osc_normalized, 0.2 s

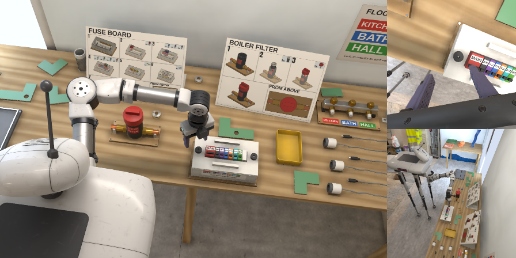R 616 -276 1026, 0 0 -100, 56 -83 0, 64. Base. Camera -156 -299 2237, 56 3 -83, 12 -99 5

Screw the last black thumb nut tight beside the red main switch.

[-0.119, 0.084, 0.159, 0.000, 0.000, 0.000, -0.40, 0.000, 0.000, 0.000]
